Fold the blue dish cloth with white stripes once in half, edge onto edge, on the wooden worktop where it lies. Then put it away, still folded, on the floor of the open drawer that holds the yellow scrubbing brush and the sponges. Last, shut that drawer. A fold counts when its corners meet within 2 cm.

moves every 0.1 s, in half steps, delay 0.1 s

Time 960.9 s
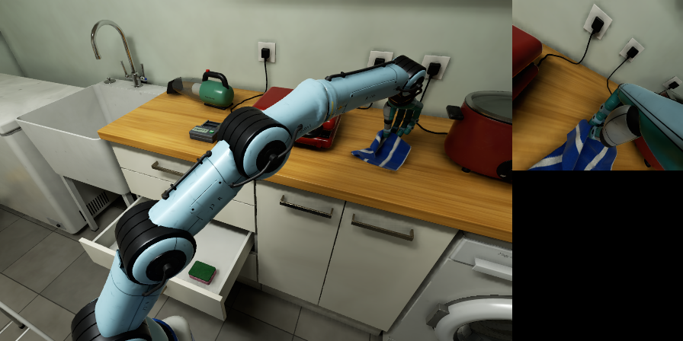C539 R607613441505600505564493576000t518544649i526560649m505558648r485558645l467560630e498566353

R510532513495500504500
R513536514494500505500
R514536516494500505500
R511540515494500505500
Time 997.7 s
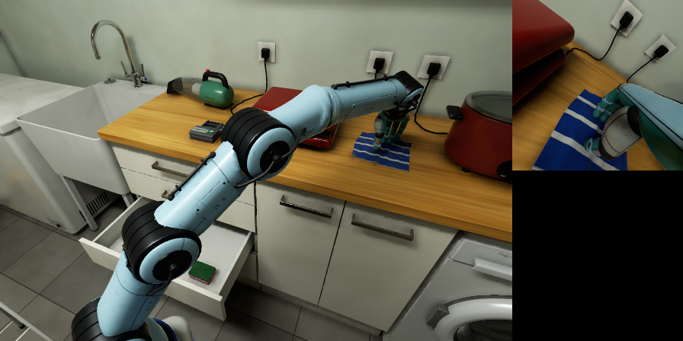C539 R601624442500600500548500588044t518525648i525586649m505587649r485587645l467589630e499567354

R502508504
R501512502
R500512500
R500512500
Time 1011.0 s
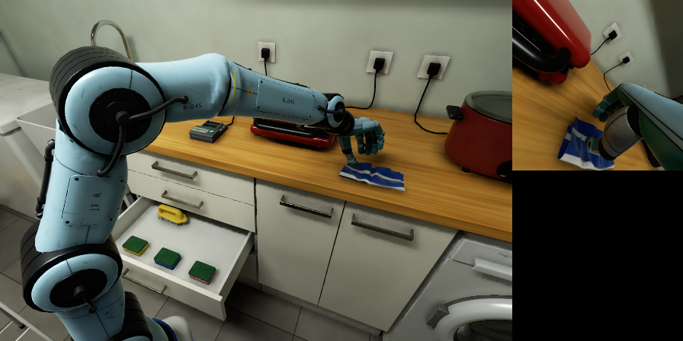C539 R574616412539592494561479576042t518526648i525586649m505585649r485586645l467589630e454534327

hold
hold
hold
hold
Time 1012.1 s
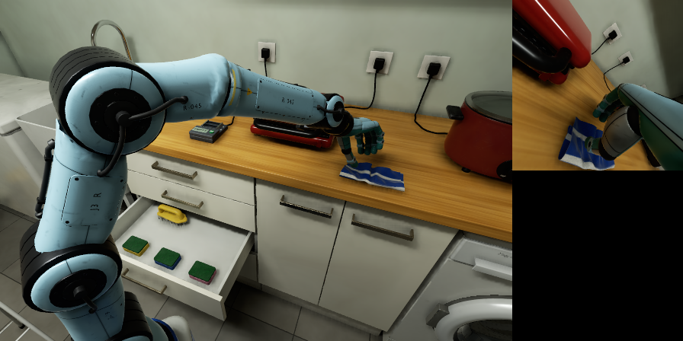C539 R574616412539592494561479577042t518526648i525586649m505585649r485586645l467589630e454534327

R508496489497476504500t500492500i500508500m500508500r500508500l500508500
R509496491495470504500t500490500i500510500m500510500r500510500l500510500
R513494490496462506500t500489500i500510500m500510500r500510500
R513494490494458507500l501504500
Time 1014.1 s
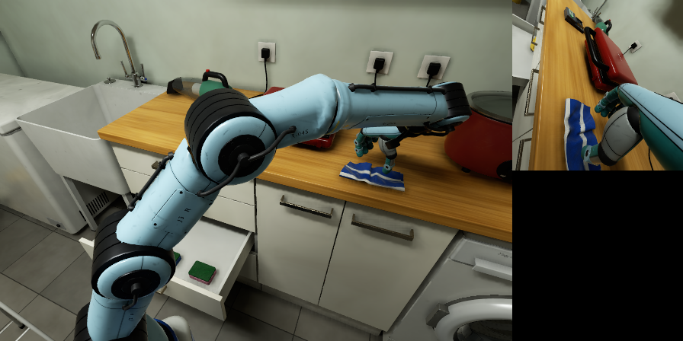C539 R582614404517598515447496585072t518511648i525600649m505600649r485601645l467604630e493552332

R506504493491456504500
R506506493493454503500
R506506495493454503500
R507510492493454503500
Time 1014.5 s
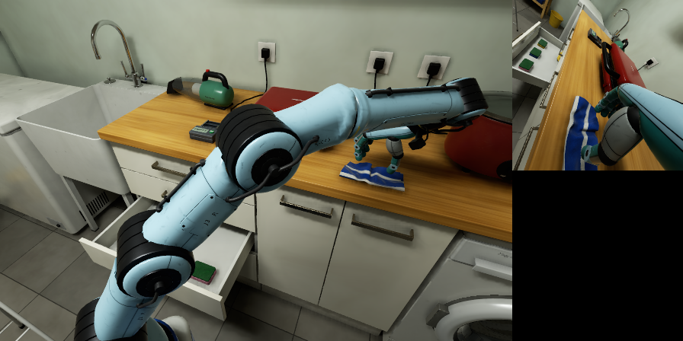C539 R583615403511598515426498568072t518511648i525600649m505600649r485601645l467604630e502560336

R508514494491456504500
R506522495493466503500
R504534498495480503500
R501540497496490502500
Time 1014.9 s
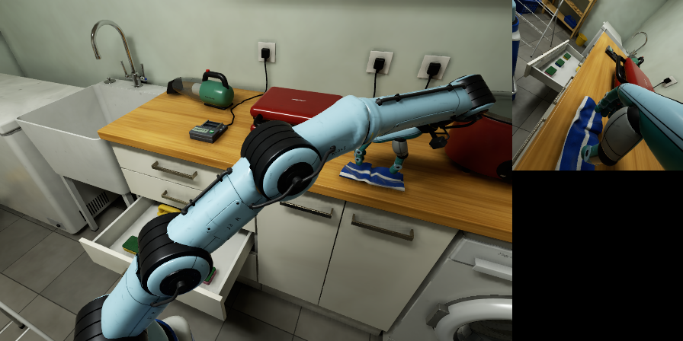C539 R584618402506599514412499548072t518511648i525600649m505600649r485601645l467604630e510569341

R499542498
R499532498
R500516500
hold
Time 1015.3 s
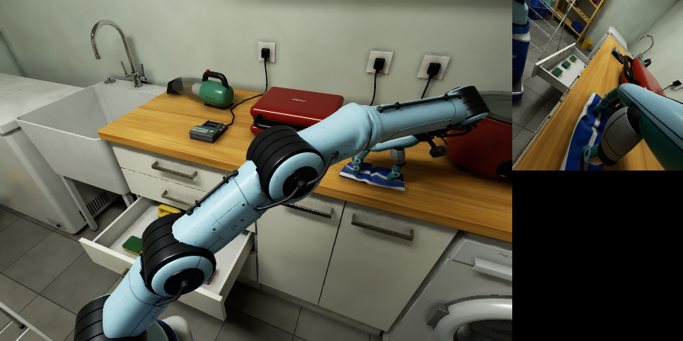C539 R584624401505599513411499546072t518511648i525600649m505600649r485601645l467604630e510570341

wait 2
R500502500
R500506500
R500510500
R499512498
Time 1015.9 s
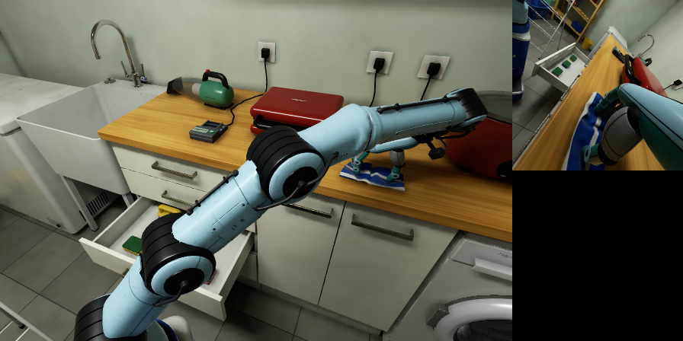C539 R584625402505599513411499546072t518511648i525600649m505600649r485601645l467604630e510570341

R499512498
R500500500
hold
Ri501501500
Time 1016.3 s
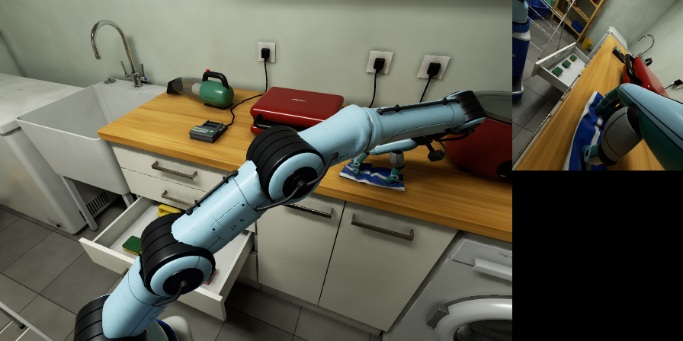C539 R584625401505599513411499546072t518511648i524600649m505600649r485601645l467604630e510570341

hold
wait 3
R499502498499500498500
R499504498
R496504495
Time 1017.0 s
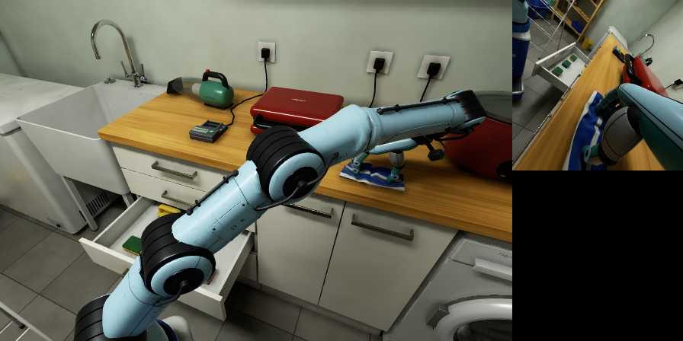C539 R584625401506599512411499546072t518511648i525601649m505600649r485601645l467604630e510570341

R489504490
R480504481
R475504474
R473504471i501500500
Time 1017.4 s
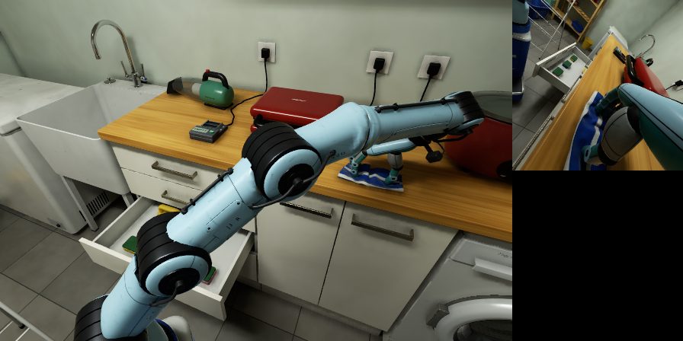C539 R581625399506599513411499546072t518511648i525601649m505600649r485601645l467604630e507566339

R470506470
R470506470
R470506470499500498500
R471506472
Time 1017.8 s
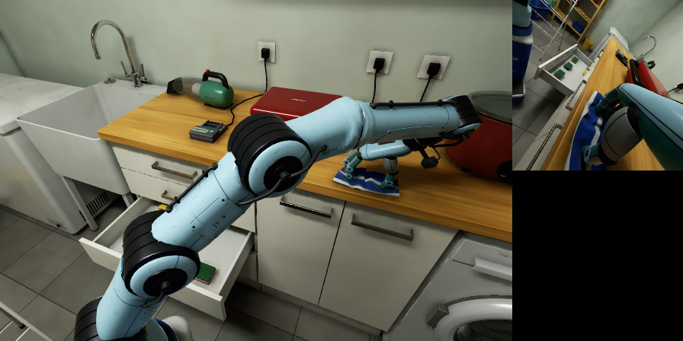C539 R576626394506599513411499546072t518511648i525600649m505600649r485601645l467604630e502560336

R474506473i502501500
R478506477
hold
hold
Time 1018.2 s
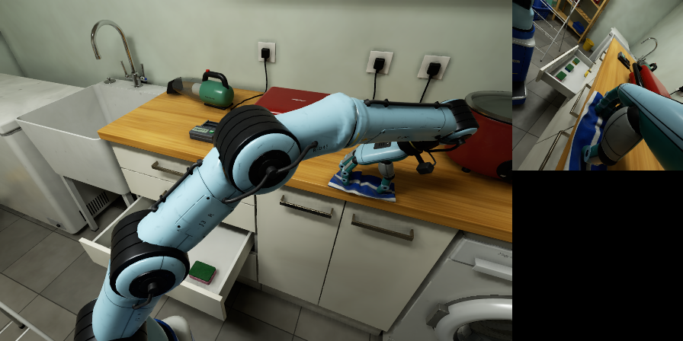C539 R572626390506599513411499546072t518511648i525601649m505600649r485601645l467604630e498556333

hold
R500502500t500501500i501499500m500499499l500499500
R500492500t500504500i500495500m500496499r500496500l500496500
R500478500t500508500i500492500m500493500r500493500l500493500
R502462504499504498500t500510500i499489500m500490500r500490500l500491500
R506452508498510501500t500510500i500495500m500495500r500494500l500495500
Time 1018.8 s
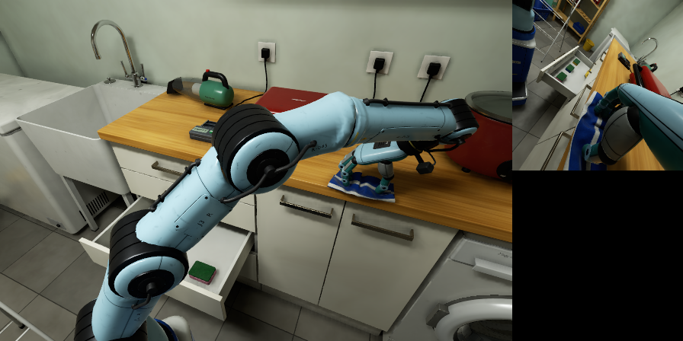C539 R572624390506599512411500546060t518516648i525594649m505594649r485596645l467597630e497556333

R515458517497522504500t500503500i500496500m500495500r500495500l500495500
R523470525494532505500t500503500i500496500m500496500r500496500l500496500
R525478530494538505500t500501500i500499500m500500501r500495500l500495500
R526482532494540505500t500508499i500497500m500499500r500498500l500499500
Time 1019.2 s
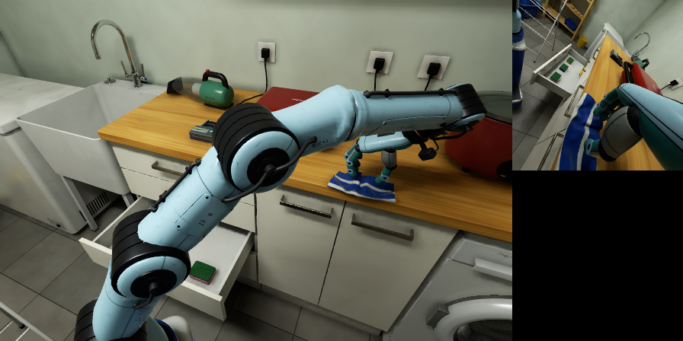C539 R575617393506599509418499558047t518523648i525588649m505588649r485588645l467590630e499557334

R526480532494540505500t500501500i500499500m500499500
R528482531494540505500t500503500i500498500m500497499
R528482531494540505500t500498500i500500501m500499500
R528482531494540505500
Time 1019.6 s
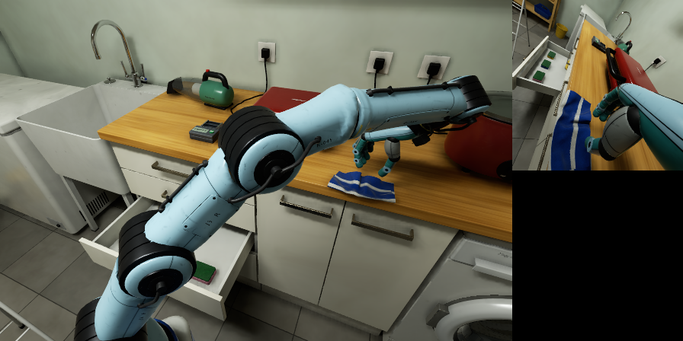C539 R580614398503600503434500576042t518526648i525586649m505586649r485587645l467590630e500558335

R525484530495538504500t500498500
R524486526495534504500
R515488517497524504500
R509494509i500500499
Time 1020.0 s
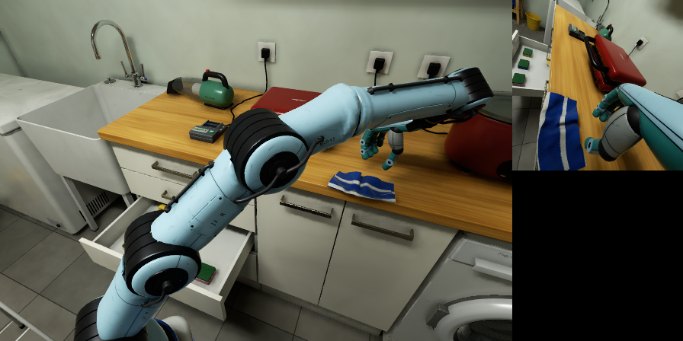C539 R584611403500600499453501588044t518525648i525587650m505587649r485587645l467590630e502560337

hold
hold
hold
R498506490502484499500t500501500l500499500
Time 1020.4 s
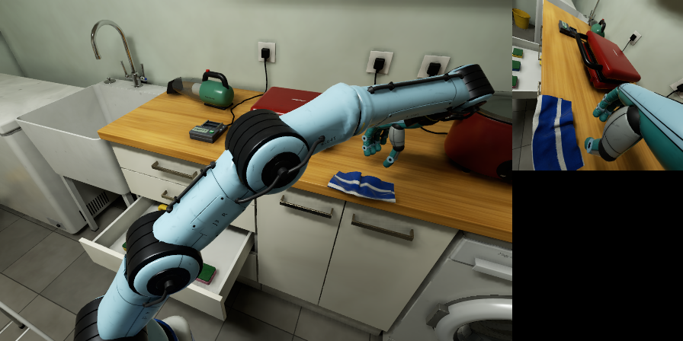C539 R584611404500600499456501590044t518525648i525586649m505587649r485587645l467590630e502560337

R497510479500470500500t500503500i500499500m500499500
R496516473500460500500t500501500i500500501
R495516471500456500500t500499500
R494516469500456500500
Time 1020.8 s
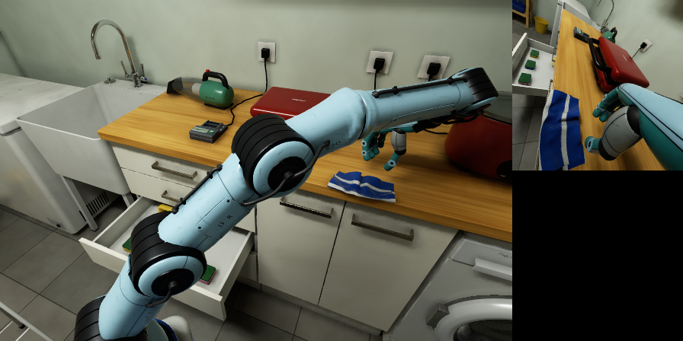C539 R584613400501600500439501579042t518526648i525587650m505586649r485587645l467589630e505563338

R494518469500456500500
R495516471498456501500
R495518471498454501500
R495516471498454501500
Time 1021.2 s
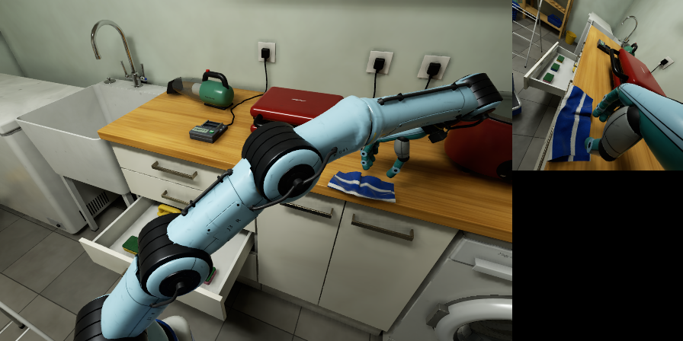C539 R583616395501600500420501560043t518525648i525587650m505586649r485587645l467589630e509568339

R495518471498456501500
R496526478498466501500
R497536484498476501500
R498542492498486501500
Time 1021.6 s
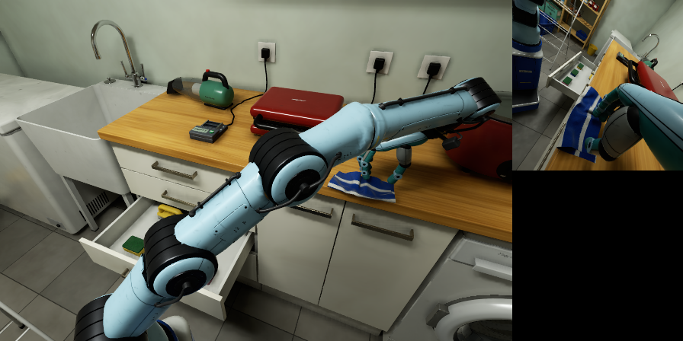C539 R582620391501600500409501541043t518525648i525587650m505586649r485587645l467589630e511571341

R498538496
R499526498
hold
Rm500501500
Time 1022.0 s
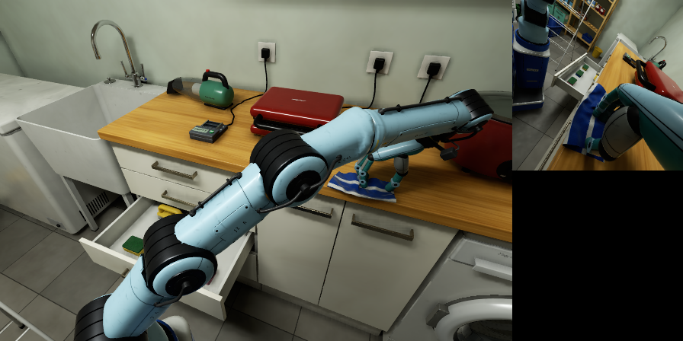C539 R582625390501600499408501539043t518525648i525586650m505586649r485587645l467589630e512571341

Ri500500499
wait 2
Rt500503500i500496500m500497500r500496500l500497500
R500504500t500504500m500496500r500494500l500495500
Ri500496500l500495500
R500506500t500503500i500496500m500496500r500494500l500495500
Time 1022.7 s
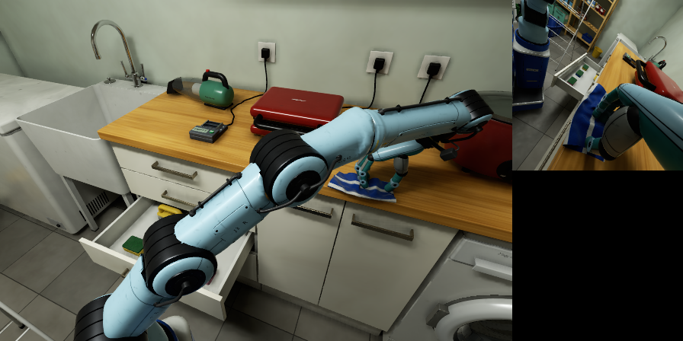C539 R582625390501600499408501539037t518528648i525583649m505582648r485582645l467585630e512571341

Rt500503500i500496500m500497501r500494500l500495500
Rt500503500i500496500m500497501r500494500l500495500
Rt500504500i500496500m500496500r500494500l500495500
Rt500504500i500496500m500496500r500494500l500495500
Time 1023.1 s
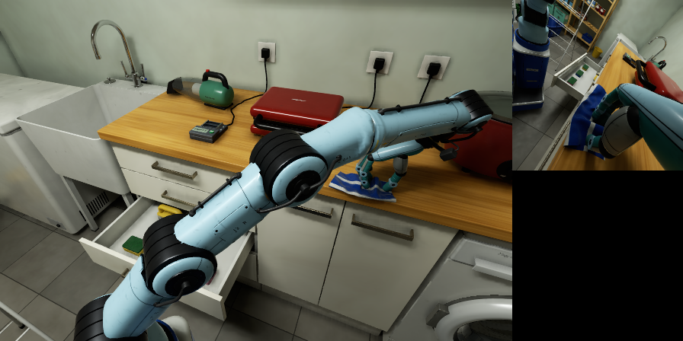C539 R582625390501600499408501539030t518531648i525579649m505578649r485575645l467579630e512571341

Rt500504500i500496500m500496500r500494500l500495500
Rt500504500i500496500m500497501r500494500l500495500
Rt500504500i500496500m500497501r500494500l500495500
Rt500504500i500496500m500496500r500494500l500495500
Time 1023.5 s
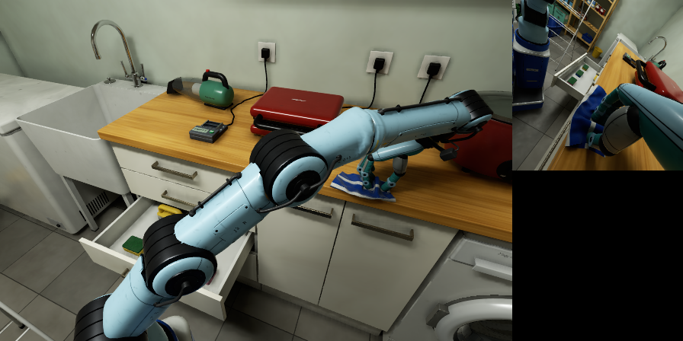C539 R582625390501600499408501539020t518535648i525574649m505573649r485567645l467572630e512571341

Rt500504500i500495500m500496500r500494500l500495500
Rt500505500i500495500m500496500r500494499l500495500
Rt500505500i500495500m500496501r500495499l501494500
Rt500505500i500495500m500496501l501494500
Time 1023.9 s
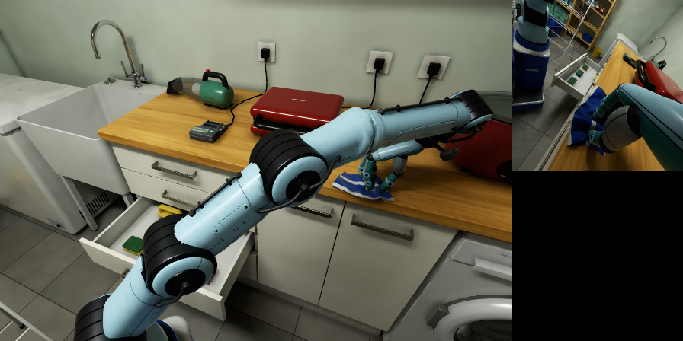C539 R582625390501600499408501539010t518540648i525569649m505568648r485559645l467566630e512571341

Rt500505500i500495500m500496500l500495500
Rt500505500i500495500m500495500l500497500
Rt499506500i500494500m500496500
Rt500507499i500494499m500496500
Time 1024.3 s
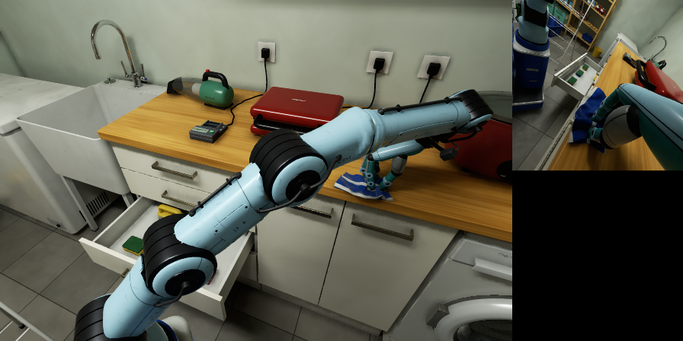C539 R582625390501600499408501539001t518544649i525564650m505563649r485557644l467560630e511571341

Rt500503499i500494498m500495500
Rt500508497m500498499
Rt501515495i499492497m500498498
Rt501521493i499490496m500497497
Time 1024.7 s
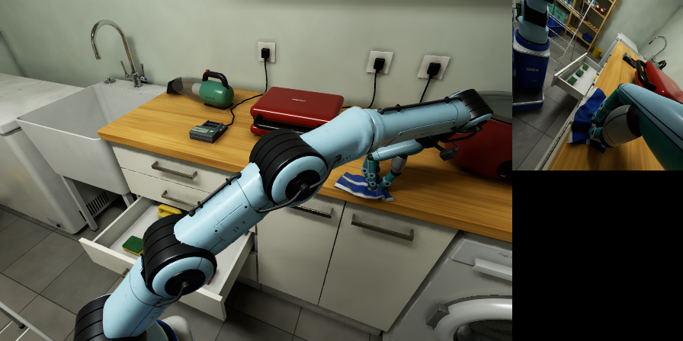C539 R582625390501600499408501539000t518544649i525562650m505562649r485557644l467560630e511571341

R500506500t501522493i499489496
Rm500495498
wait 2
R500506500m501495498
R500504500
R498492501501500502500
R497478504
R497464504
R498458505503500501500
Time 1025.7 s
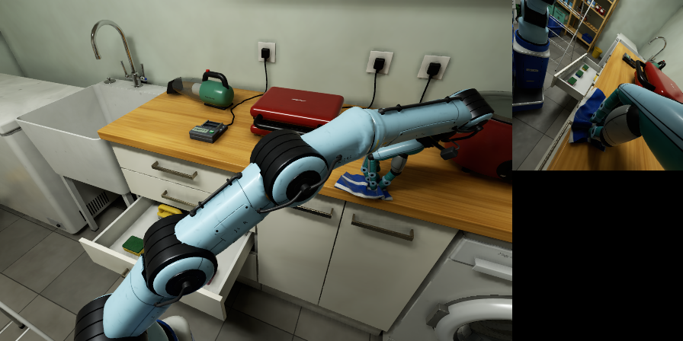C539 R582623391500600500408500539000t518545649i526562650m505562649r485557644l467560630e512571341

R499468503
hold
hold
hold
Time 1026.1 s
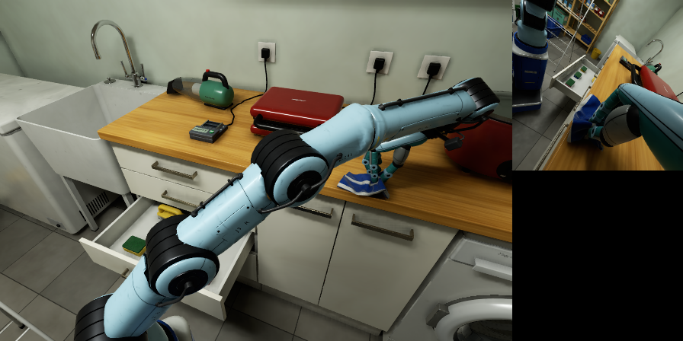C539 R582618391500600501408500538000t518545649i526562650m505562649r485557644l467560630e512572341

hold
R491480509500504500500
R482460517502506499500
R474442525505510497500
R471436527507510497500
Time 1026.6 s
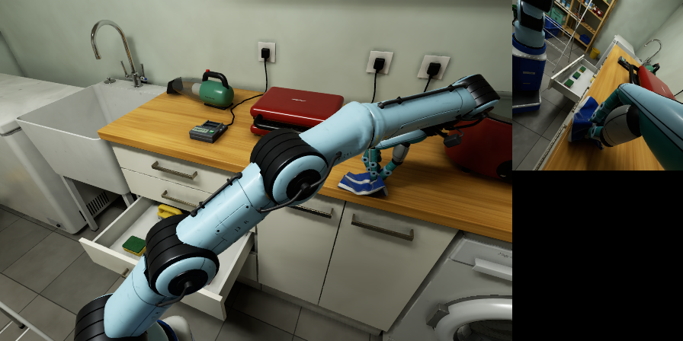C539 R580615393500600501409500541000t518545649i526562650m505562649r485557644l467560630e510569341

R467434529507510497500
R466434531505510497500
R463438535505512497500
R460442537505512497500
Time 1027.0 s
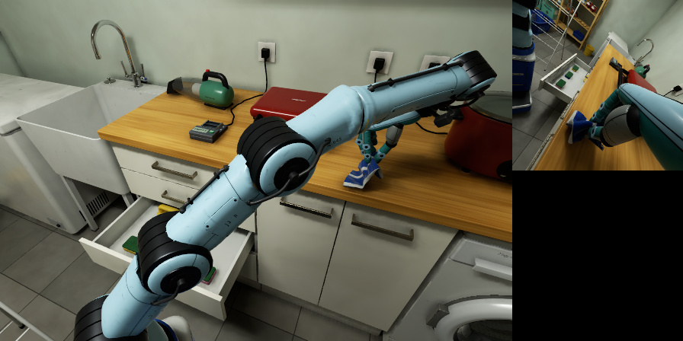C539 R575603398502600504411500546000t518545649i526562650m505562649r485557644l467560630e504563341

R458442537507512497500
R458444537507512497500
R461450534505510497500
R469460528504508498500
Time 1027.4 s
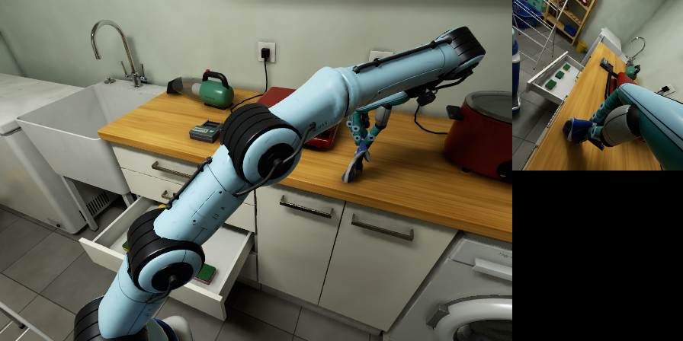C539 R568594405505600508415500552000t518545649i526562650m505562649r485557644l467560630e497557341

R480474518504506498500
hold
hold
hold
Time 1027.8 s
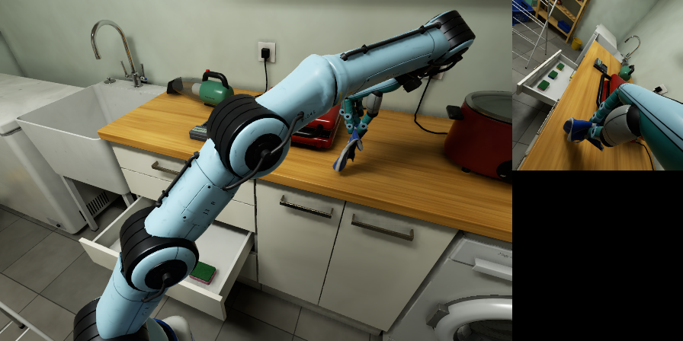C539 R565589408506599509417500555000t518545649i526562650m505562649r485557644l467560630e495555341

hold
hold
hold
hold
